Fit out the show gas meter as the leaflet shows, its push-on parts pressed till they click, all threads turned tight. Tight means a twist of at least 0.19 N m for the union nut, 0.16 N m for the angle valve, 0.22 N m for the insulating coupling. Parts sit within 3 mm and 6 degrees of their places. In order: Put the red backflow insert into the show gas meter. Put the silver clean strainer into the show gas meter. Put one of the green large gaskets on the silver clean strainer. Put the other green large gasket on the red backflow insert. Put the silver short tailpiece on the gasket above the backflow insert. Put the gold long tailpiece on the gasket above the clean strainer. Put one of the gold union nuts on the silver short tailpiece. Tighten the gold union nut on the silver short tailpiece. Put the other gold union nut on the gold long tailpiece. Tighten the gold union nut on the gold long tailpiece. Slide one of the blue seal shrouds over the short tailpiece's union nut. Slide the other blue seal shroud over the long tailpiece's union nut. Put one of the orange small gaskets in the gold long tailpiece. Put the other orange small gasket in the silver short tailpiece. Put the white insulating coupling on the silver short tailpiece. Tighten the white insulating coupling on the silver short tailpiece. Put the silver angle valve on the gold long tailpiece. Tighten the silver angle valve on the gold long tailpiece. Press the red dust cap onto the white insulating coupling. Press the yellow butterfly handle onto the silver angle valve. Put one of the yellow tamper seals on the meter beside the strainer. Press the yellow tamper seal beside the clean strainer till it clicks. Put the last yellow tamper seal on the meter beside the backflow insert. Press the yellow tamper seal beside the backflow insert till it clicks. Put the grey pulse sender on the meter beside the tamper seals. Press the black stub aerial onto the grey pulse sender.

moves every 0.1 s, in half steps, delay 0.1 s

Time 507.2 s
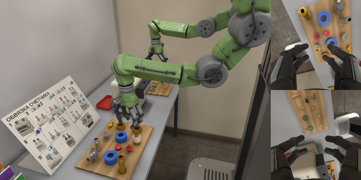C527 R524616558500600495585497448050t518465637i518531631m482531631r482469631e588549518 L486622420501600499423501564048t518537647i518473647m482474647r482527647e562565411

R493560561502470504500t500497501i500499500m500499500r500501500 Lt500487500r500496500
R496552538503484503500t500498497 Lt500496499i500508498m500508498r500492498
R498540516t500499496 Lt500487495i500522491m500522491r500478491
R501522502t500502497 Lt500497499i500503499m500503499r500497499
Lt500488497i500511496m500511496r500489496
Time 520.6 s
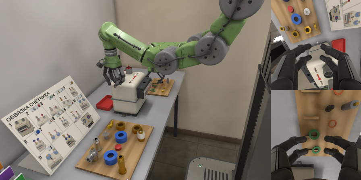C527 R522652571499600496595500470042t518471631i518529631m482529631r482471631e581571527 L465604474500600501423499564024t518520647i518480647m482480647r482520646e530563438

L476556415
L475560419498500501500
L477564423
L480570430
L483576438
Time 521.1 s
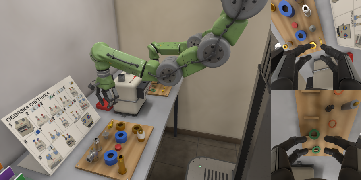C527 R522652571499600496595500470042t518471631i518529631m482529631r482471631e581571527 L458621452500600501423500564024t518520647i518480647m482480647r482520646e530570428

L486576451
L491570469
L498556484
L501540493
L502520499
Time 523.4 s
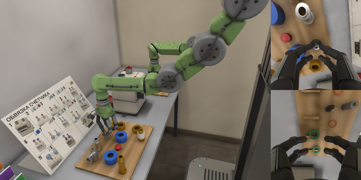C527 R522652571499600496595500470042t518471631i518529631m482529631r482471631e581571527 L455650443500600500423500564014t518515646i518485647m482485647r482515646e529575423

Lt500495500i500505500m500505500r500495500
Lt500498500i500505500m500505500r500495500
Lt500501500i500500499m500505500r500495500
Li500500499m500505500r500495500
Lt500495498i500506497m500504498r500496498
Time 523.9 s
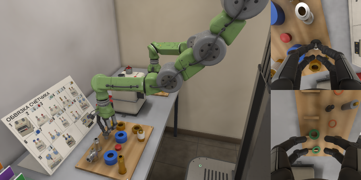C527 R522652571499600496595500470042t518471631i518529631m482529631r482471631e581571527 L455650443500600500423500564006t518511647i518489647m482492647r482508647e529575423

Lt500489496i500515494m500511494r500489494
Lt500484493i500522490m500518490r500482490
L502494499t500484492i500523489m500519489r500481489
L502478499r500482490
L502460504t500485493m500518490
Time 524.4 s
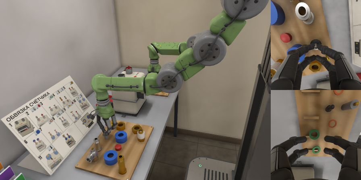C527 R522652571499600496595500470042t518471631i518529631m482529631r482471631e581571527 L455650443500600500423500564003t518509647i518490646m482495645r482505645e529575423

L506438515
L511422526
L515414541
L518412553
L519416561
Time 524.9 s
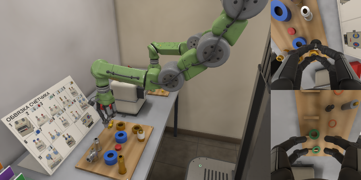C527 R522652571499600496595500470042t518471631i518529631m482529631r482471631e581571527 L457633449499600500423499564003t518509646i518490646m482495645r482505645e531574425

L520420565
L522422569
L523424571
L523426573
L524428574
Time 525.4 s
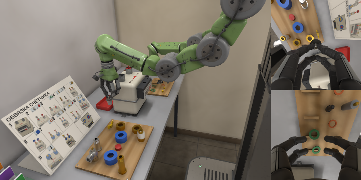C527 R522652571499600496595500470042t518471631i518529631m482529631r482471631e581571527 L462611467499600500423499564003t518509646i518490646m482495645r482505645e530567434

L523432577
L526436578
L526438580
L527444582
L525454583
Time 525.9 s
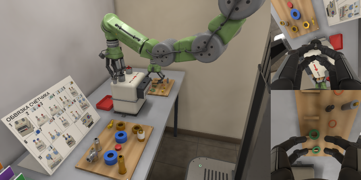C527 R522652571499600496595500470042t518471631i518529631m482529631r482471631e581571527 L468593489500600500423500564003t518509646i518490646m482495645r482505645e528555446

L525468576
L520490559
L514510540
L509524518
L506528504
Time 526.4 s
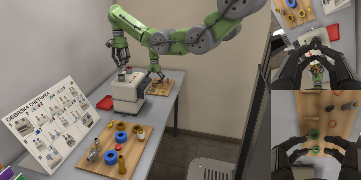C527 R522652572499600496595500470042t518471631i518529631m482529631r482471631e582571527 L474588507500600499423501564003t518509646i518490646m482495645r482505645e528548457

L504520498
hold
hold
hold
hold
L500498496
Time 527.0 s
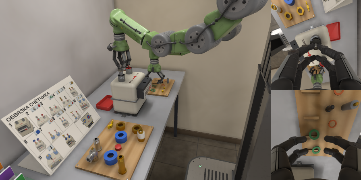C527 R522652571499600496595500470042t518471631i518529631m482529631r482471631e582571527 L474593508500600500423500564003t518509646i518490646m482495645r482505645e528551457

L500498494
hold
hold
hold
L503508497
L503520497
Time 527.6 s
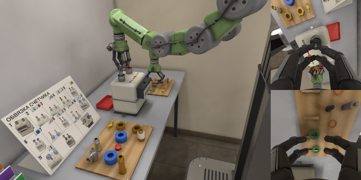C527 R522652571499600496595500470042t518471631i518529631m482529631r482471631e582571527 L474593508500600500423500564003t518509646i518490646m482495645r482505645e528551457

L503522497
L503516497
L503510497
L503508497
L501504497
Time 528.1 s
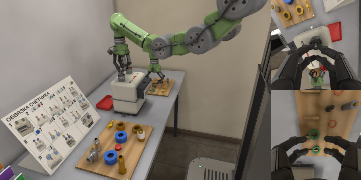C527 R522652571499600496595500470042t518471631i518529631m482529631r482471631e582571527 L474598508500600500423500564003t518509646i518490646m482495645r482505645e529554456

hold
hold
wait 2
L503500497
L503502497
L503506497
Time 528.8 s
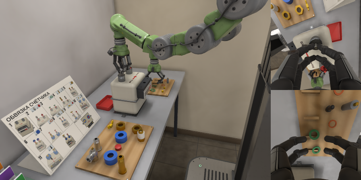C527 R522652571499600496595500470042t518471631i518529631m482529631r482471631e582571527 L474599508500600500423500564003t518509646i518490646m482495645r482505645e529554456

L501506497
L501506497
L501506497
L503506497
L502502495
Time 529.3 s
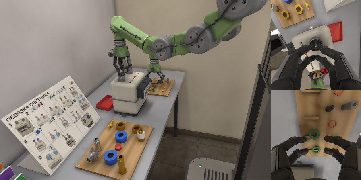C527 R522652571499600496595500470042t518471631i518529631m482529631r482471631e582571527 L474601508500600500423500564003t518509646i518490646m482495645r482505645e529555456

hold
hold
L501500497
hold
hold
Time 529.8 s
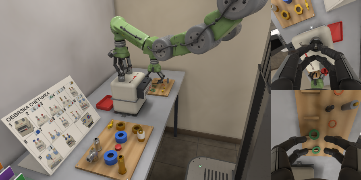C527 R522652571499600496595500470042t518471631i518529631m482529631r482471631e582571527 L474601508500600500423500564003t518509646i518490646m482495645r482505645e529555456

R495506498500512500500 L501498497t500489495i500517492m500514493r500486493
R488512498500522500500 L501496497t500496499i500506498m500505498r500495498
R492520497500516500500 Lt500501500i500499500m500499500r500501500
R498528496 Lt500501500i500499500m500499500r500501500
R500526496 L503498497t500502500i500499500m500498500r500502500
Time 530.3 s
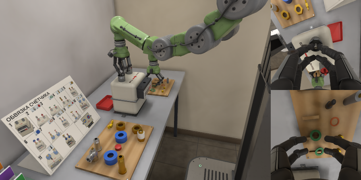C527 R520656571499600496592500460042t518471631i518529631m482529631r482471631e580571528 L474601508500600500423500564006t518511647i518488647m482493646r482507646e529555456

R501518497t500505500i500497500m500497500r500503500 L503494497t500499499i500501499m500501499r500499499
R501512497t500510500i500491500m500491500r500509500 L503478497t500502499i500498499m500498499r500502499
R501508497t500505500i500496500m500496500r500504500 L502462495t500508499i500492499m500490500r500510500
Rt500502498i500496498m500496498r500504498 L497462482t500515500i500485500m500484501r500516501
R502498499t500501499i500496498m500497498r500503498 L491472463t500515500i500485500m500482501r500518501
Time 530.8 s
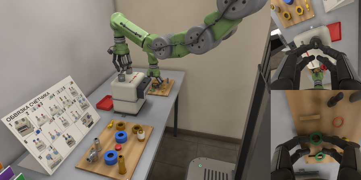C527 R520660571499600496592500460030t518478631i518524631m482523631r482477631e579572528 L474596508500600500423499564016t518516646i518484646m482488645r482512645e529554456

Rt500502499i500496498m500496498r500504498 L483490433t500509501i500490501r500513501
Rt500503500i500496499m500496499r500504499 L476506406t500503500
Rt500505499i500494499m500495499r500505499 L474522394
Rt500504499i500495499m500498500r500502500 L472530395
Rt500503499i500497500m500501501r500499501 L471536397
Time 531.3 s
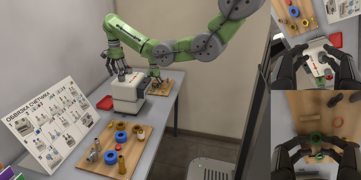C527 R520660571498600496592500460029t518478631i518522630m482518628r482482629e579572529 L468597486500600501423499564040t518528646i518472647m482473646r482528646e529557446

Ri500497499 L471538399
L474540400
Ri500496499 L474544400
L474546400
L474550405498500501500
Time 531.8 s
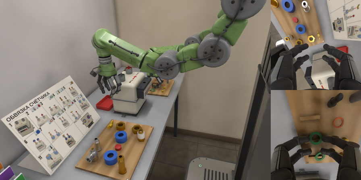C527 R520660571498600496592500460028t518478631i518522630m482519629r482481629e579572529 L460608459500600501423500564040t518528646i518472647m482473646r482528646e529565431

L474552407
Ri500497499 L475556409
Ri500496499m500499500r500501500 L477560412
Ri500497499m500500499r500500499 L479564418
Ri500496499 L482568430
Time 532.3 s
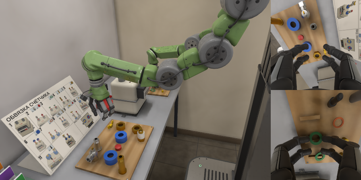C527 R520660571499600496592500460028t518478631i518522630m482519629r482481629e579572529 L453624435501600500423500564040t518528646i518472647m482472646r482528646e528570421

Ri500497499 L486568445
Rm500500501r500500501 L491556469
Ri500496498m500499500r500501500 L499542487
Rt500503498i500495498 L501522497
Rt500504498i500494498m500498499r500502499
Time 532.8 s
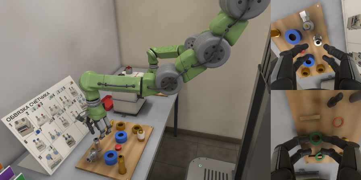C527 R520660571499600496592500460028t518478631i518522630m482519629r482481629e579572529 L450639425501600500423501564040t518528646i518472647m482472646r482528646e527572416

Rt500503498i500496499m500499500r500501500
Rt500502499m500501501r500499501
Ri500497499
hold
L503498501
L503498503
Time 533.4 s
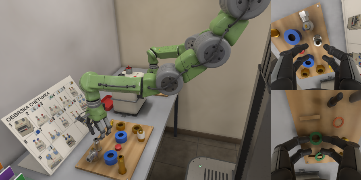C527 R520660571499600496592500460028t518478630i518522630m482519630r482481630e579572529 L450639425500600500423500564040t518528646i518472647m482472646r482528646e527573416

hold
hold
hold
R501478497
R501454497
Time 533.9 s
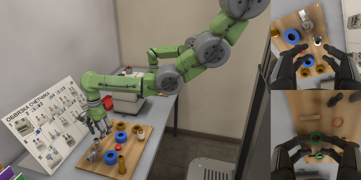C527 R520660571499600496592500460028t518478631i518522630m482519630r482481630e579572529 L450639425500600500423500564040t518528646i518472647m482472646r482528646e527573416

R500428496502500499500t500503498
R496410491504500498500i500496499m500499499r500501499
R489398483506500498500t500504498i500495498m500498499r500502499
R485396474507500497500i500494498
R477396466508500494500t500504498i500493497m500497499r500503499
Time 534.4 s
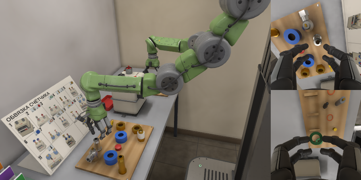C527 R518638569499600500592501460028t518479630i518523631m482518629r482482629e582569524 L450639425500600500423500564040t518528646i518472647m482472646r482528646e527573416

R472400459508500494500t500505498i500492497
R465408452507500495500
R462414444507500495500t500507498i500490497m500497499r500503499
R457418438509500496500
R454424430509500496500
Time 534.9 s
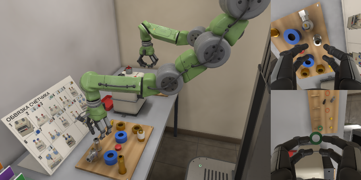C527 R509613556502600509592502460028t518479631i518523631m482515628r482485628e578561519 L450639425500600500423500564040t518528646i518472647m482472646r482528646e527573416

R450434426509500496500
R446440423507500497500
R446450421507500497500t500504498i500492497m500502501r500498501
R444458417507500497500t500503499i500494498m500504502r500496502
R441466414507500497500
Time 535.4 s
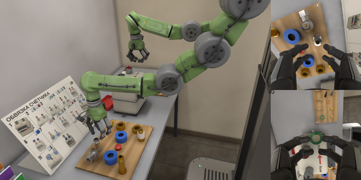C527 R495597536505598518592502460028t518479631i518523632m482514628r482486628e568551512 L450639425500600500423500564040t518528646i518472647m482472646r482528646e527573416

R440472412507500497500t500503498i500494497
R440482412508500499500e436462459
R440492412508500499500t500504498i500493497m500499500r500501500
R443506415508500499500t500505498m500498499r500502499
R448520422506500500500i500492497
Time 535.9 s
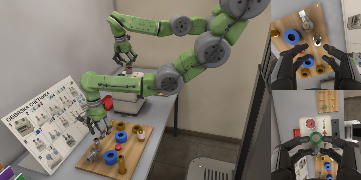C527 R478592512509596526592502460028t518479631i518522631m482517629r482483629e551541501 L450639425500600500423500564040t518528646i518472647m482472646r482528646e527573416

R461534442t500506497i500491496m500497499r500503499
R474542463i500490496r500503499
R489546485m500498499r500502499
R499540498
R503526503
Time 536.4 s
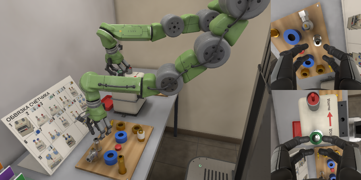C527 R469602500510595528592502460028t518479631i518522631m482514628r482487628e540539493 L450639425500600500423500564040t518528646i518472647m482472646r482528646e527573416

Ri500492496m500501500r500499500
Rt500504497i500494497m500503501r500497501
Rt500504498i500495498m500504502r500496502
Rt500503498
R505498502 L503498501
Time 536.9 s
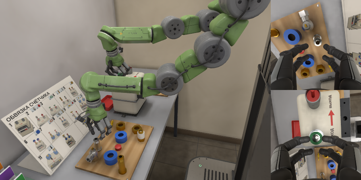C527 R469604500509596528592503460028t518479631i518523631m482516629r482484629e541541493 L450639425500600500423500564040t518528646i518472647m482472646r482528646e527573416

R506498504496500500500
R507498506485500500500
R507498506482500499500
hold
R505500502
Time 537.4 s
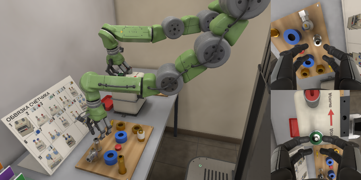C527 R470604501510598519592499460028t518479631i518523631m482517630r482483630e541542496 L450639425500600500423500564040t518528646i518472647m482472646r482528646e527573416

R504502500
R504504500t500502500i500497499
Rt500499500i500499500
Ri500501500m500501500r500499500
Rt500498499i500502500m500502500r500498500
